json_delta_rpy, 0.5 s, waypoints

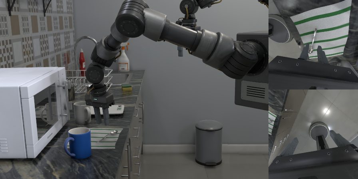R 454 53 321, 0 0 -100, 0 -100 0, 110. L 524 508 78, 4 -13 -99, 96 28 0, 29. Camera -552 1252 482, 74 -63 -21, -65 -76 -3

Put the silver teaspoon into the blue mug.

{"right": {"position": {"x": 0.2, "y": 0.1, "z": -0.2}}, "left": {"position": {"x": 0.1, "y": 1.2, "z": -65.6}, "rotation": {"roll": 0.0, "pitch": 0.0, "yaw": -0.5}}}
